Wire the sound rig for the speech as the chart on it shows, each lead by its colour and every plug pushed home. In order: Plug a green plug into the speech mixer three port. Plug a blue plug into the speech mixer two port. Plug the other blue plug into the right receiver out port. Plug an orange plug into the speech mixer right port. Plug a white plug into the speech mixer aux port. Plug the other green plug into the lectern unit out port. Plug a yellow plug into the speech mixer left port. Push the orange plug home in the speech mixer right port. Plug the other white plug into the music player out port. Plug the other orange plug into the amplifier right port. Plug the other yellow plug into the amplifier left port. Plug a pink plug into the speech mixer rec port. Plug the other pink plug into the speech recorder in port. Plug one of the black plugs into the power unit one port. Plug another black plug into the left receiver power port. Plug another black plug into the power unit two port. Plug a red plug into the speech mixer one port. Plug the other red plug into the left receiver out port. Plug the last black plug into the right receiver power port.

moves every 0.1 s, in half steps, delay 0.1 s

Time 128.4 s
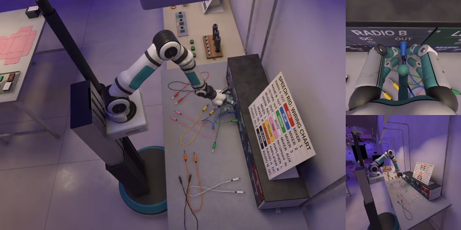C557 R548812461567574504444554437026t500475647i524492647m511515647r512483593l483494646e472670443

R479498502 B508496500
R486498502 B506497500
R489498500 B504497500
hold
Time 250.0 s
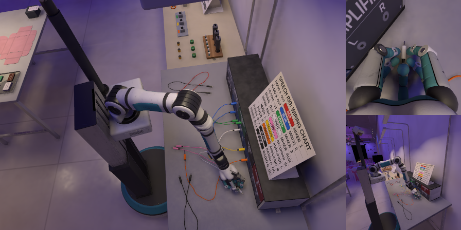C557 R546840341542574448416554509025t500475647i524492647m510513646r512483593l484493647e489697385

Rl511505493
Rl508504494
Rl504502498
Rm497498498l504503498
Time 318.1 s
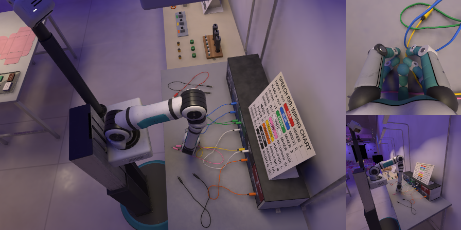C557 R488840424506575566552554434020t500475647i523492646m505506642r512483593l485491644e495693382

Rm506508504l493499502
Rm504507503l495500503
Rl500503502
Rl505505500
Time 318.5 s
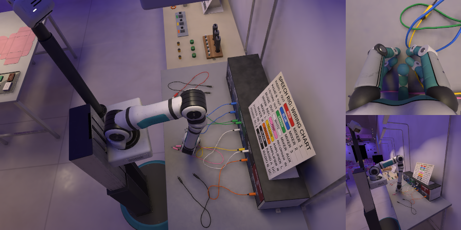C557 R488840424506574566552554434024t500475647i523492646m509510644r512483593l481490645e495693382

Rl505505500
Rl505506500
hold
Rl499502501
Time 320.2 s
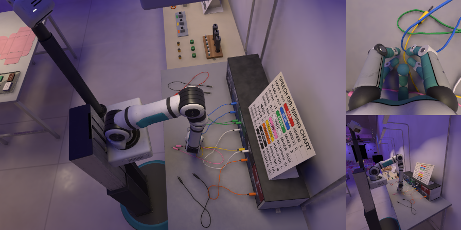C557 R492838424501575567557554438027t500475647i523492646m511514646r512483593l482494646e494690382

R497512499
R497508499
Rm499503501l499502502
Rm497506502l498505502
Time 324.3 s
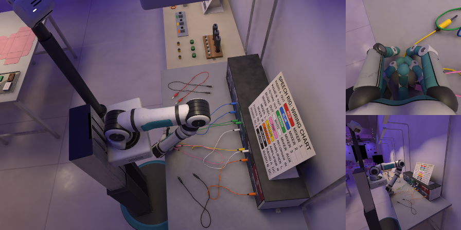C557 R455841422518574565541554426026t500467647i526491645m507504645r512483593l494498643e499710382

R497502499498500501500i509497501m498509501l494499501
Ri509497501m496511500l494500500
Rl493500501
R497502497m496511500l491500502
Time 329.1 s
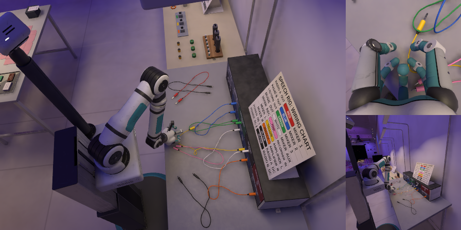C557 R462835425541575552509554416036t500462647i537488646m511515647r512483593l483495647e456692414

R504498514 B495493500
R503498512 B496494500
R501498508 B497495500
R502498506 B498496501
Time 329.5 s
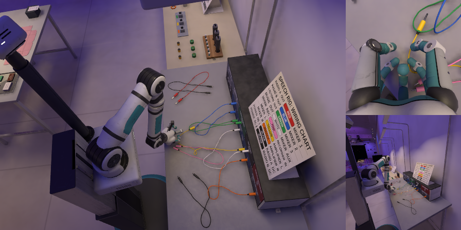C557 R462835426541575552509554416036t500462647i537488646m511515647r512483593l483495647e452690411

hold
R500498500 B499499500
hold
hold
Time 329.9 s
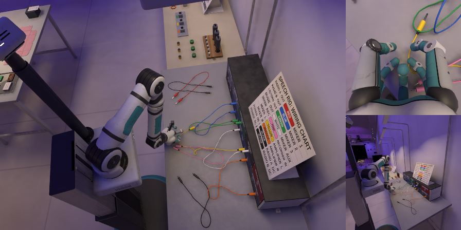C557 R462835426541575552509554416036t500462647i537488646m511515647r512483593l483495647e452690411

hold
hold
R505494502500508500500
R512490508500518500500
R521492513500532500500
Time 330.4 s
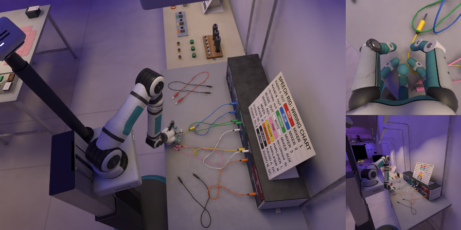C557 R463835426543575551505554416036t500462647i537488646m511515647r512483593l483495647e449689412

R531496517499542498500
R534498520499546498500
R534500518499546498500
R526502515499536498500
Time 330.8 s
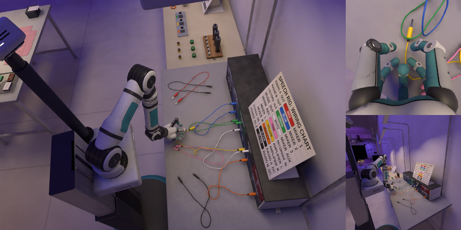C557 R471834430556575535480554418036t500462647i537488646m511515647r512483593l483495647e440687417

R517506510500524500500
R508504503500512500500
R502500499
hold
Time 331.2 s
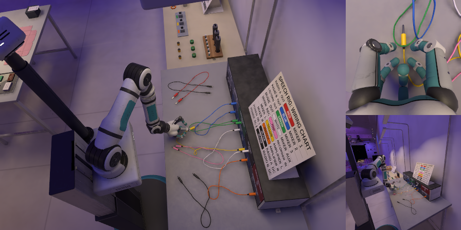C557 R474836432561575526468554422036t500462647i537488646m511515647r512483593l483495647e438687418

hold
hold
R498498496
R500498496
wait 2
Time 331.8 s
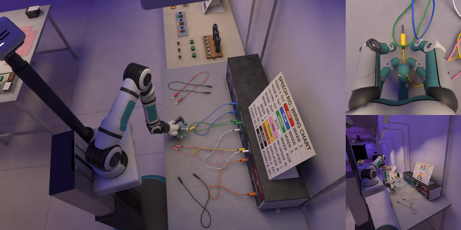C557 R475836432561575526468554422036t500462647i537488646m511515647r512483593l483495647e438688418

hold
R510488498504516500500
R523478497509530501500
R529478497511536500500
R532484498511540500500
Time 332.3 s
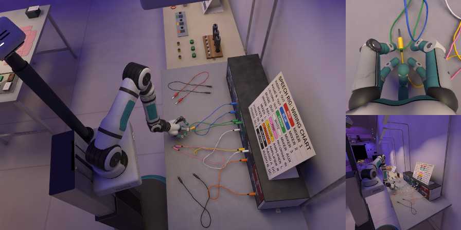C557 R478833431564574520456557430036t500462647i537488646m511515647r512483593l483495647e437685417

R534488499511544500500
R534492499512544502500
R532498499512542502500
R530506500511538500500
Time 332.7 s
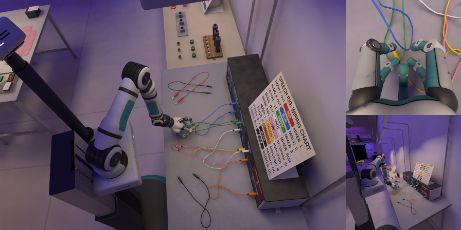C557 R486831431568574505436561453036t500462647i537488646m511515647r512483593l483495647e438685417

R519518499506526500500
R507528497502514499500
R501526497
R499520498
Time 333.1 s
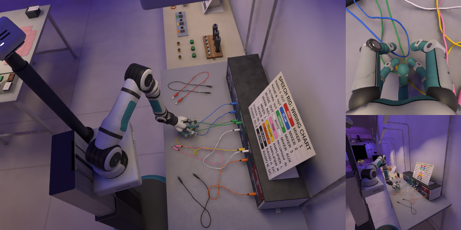C557 R490836431568573496430563467036t500462647i537488646m511515647r512483593l483495647e440691419

R499510498
hold
hold
Rm496495500
Rm492490493l503502500
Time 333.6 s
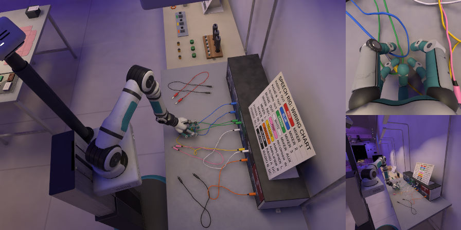C557 R490838431568573496430563467036t500462647i537488646m511515647r512483593l483494646e440692419

Rm492490493l511504495
Rm493490493
Rm494491493
Rm494491493
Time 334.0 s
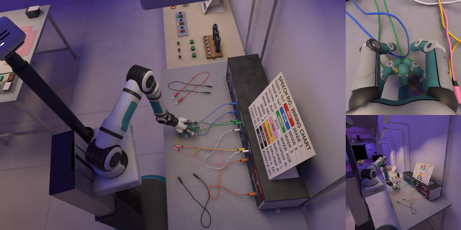C557 R490838431568573496430563467028t500462647i537488646m504505641r512483593l490496644e440692419

Rm493491492
hold
hold
R498490496
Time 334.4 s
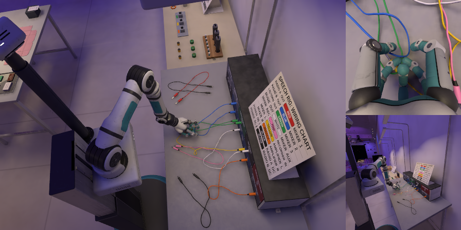C557 R490838431568573496430563467027t500462647i537488646m504503640r512483593l490495644e440692419

R498480496
R504472498
R508470499
R507478497
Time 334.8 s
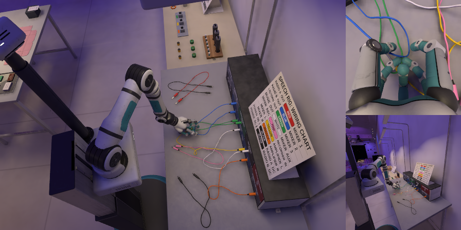C557 R491834431568573496430563467027t500462647i537488646m504503640r512483593l490495644e440687417

hold
hold
hold
hold
R509498501498498501500
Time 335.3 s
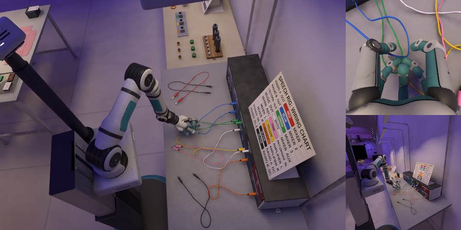C557 R491832431568573496430563467027t500462647i537488646m504503640r512483593l490495644e440686417

R522500502494494502500
R536500504490490502500
R546500507487486501500
R551506509486484502500
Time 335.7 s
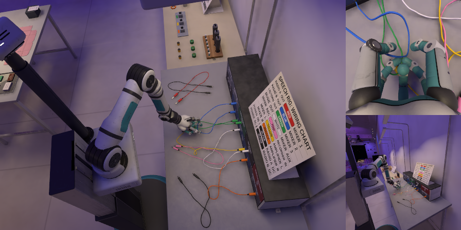C557 R498832432567574495431560460027t500462647i537488646m504503640r512483593l490495644e444688415

R552514504486484502500
R540518503487488501500
R525518503492492501500
R511510500
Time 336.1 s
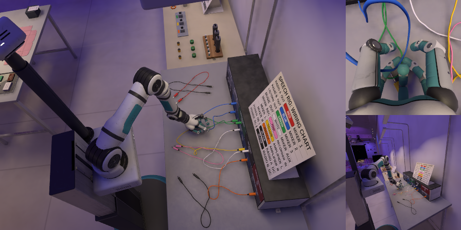C557 R508836434567574495435554447027t500462647i537488646m504503640r512483593l490495644e450693413

hold
hold
R499498498
Rt500510500i494502501m504507505l492500503
Rt500512500m506510505
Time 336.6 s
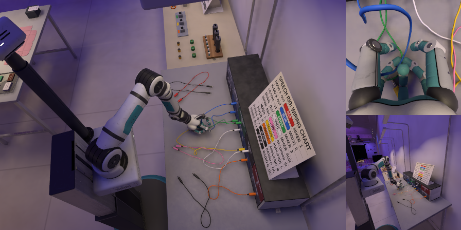C557 R509837434566575495435554446027t500462647i537488646m504503640r512483593l490495644e450693413

Rt500512500
Rt500507500i493502500m505508504
Ri492503499m503504502
hold
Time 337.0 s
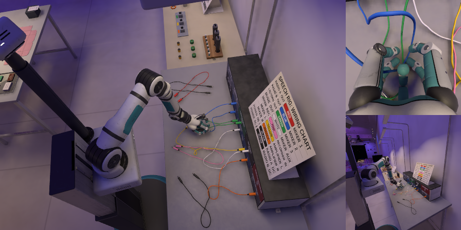C557 R509837434566575495435554446026t500475647i529490647m510513646r512483593l483495647e450693413

hold
hold
Ri499500500
hold
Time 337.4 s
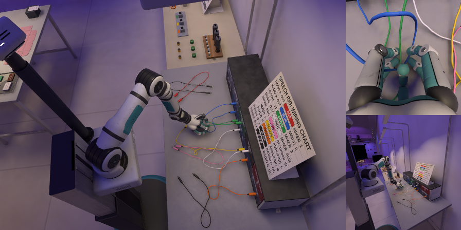C557 R509837434566575495435554446027t500476647i524492646m511515647r512483593l483495647e450693413

hold
R481482497
R462468497500496500500
R443460493500484500500
R429460491500472500500
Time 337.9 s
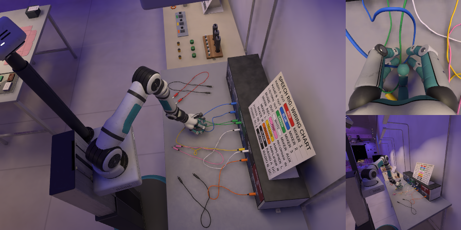C557 R501832434567575498439554442027t500476647i524492646m511515647r512483593l483495647e446687413

R418466486500464500500
R412474487500460500500
R415484488500462500500
R420494490500466500500
